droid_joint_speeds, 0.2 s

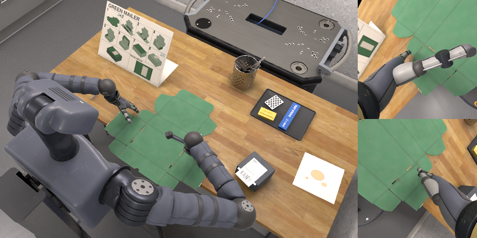R joints 54 51 -78 118 56 -81 55, 389 -181 823, -48 -9 -87, 85 18 -49, 25, tips 55 104 74, 26 141 100, 8 147 109, -18 145 97, -40 123 85. L joints 45 56 -69 116 54 -77 45, 406 220 812, -43 9 -90, -87 21 44, 96, tips 123 -3 32, 27 -144 97, 4 -152 103, -18 -145 97, -38 -123 85. Torso joints 707. Base. Camera -102 -491 2063, 45 32 -83, 59 -81 0

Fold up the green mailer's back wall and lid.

[-0.12, 0.12, -0.07, 0.50, -0.30, 0.12, -0.04, 0.71, 0.000, 0.000, 0.000, 0.000, 0.000, 0.000, 0.000, 0.009, -0.009, 0.000, 0.000, 0.000, 0.000, 0.000, 0.000, -0.07, 0.33, 0.04, -0.09, 0.08, 0.76, -1.06, 0.00, 0.000, 0.000, 0.000, 0.000, 0.000, 0.000, 0.000, 0.000, 0.000, 0.000, 0.000, 0.000, 0.000, 0.000, 0.000, 0.000, 0.000, 0.000, 0.00]
